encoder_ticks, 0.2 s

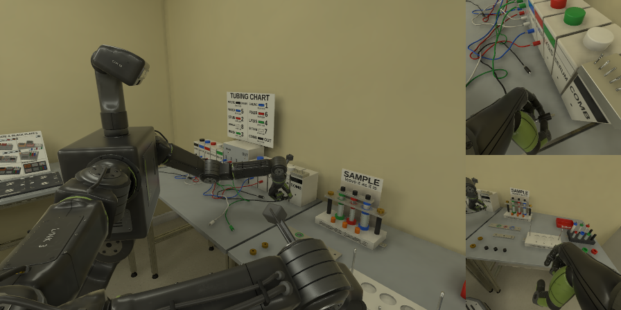R joints 72 91 -71 103 118 -55 -3, 426 -374 1068, -11 42 -90, 97 26 0, 17, tips 17 24 107, 17 69 107, 6 43 74, -10 40 66, -21 39 60. L joints 53 24 -38 63 18 -97 149, 639 324 902, 57 -10 -82, 46 -78 42, 1, tips 17 -34 106, 19 -56 108, 6 -45 63, -10 -43 56, -22 -42 50. Torso joints 471. Base. Camera 236 -713 1445, 14 95 -28, 99 -15 -1
2873,3079,1240,3215,3391,1418,2017,17,17,24,107,17,69,107,6,43,74,-10,40,66,-21,39,60,2647,2316,1620,2765,2255,949,3742,1,17,-34,106,19,-56,108,6,-45,63,-10,-43,56,-22,-42,50,471,0,0,2048

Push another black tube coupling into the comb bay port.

2873,3078,1240,3214,3390,1418,2017,17,17,24,107,16,69,107,6,44,73,-10,40,66,-21,39,59,2666,2306,1620,2713,2255,972,3726,0,19,-50,97,22,-41,99,6,-45,63,-10,-43,56,-22,-42,51,471,0,0,2048
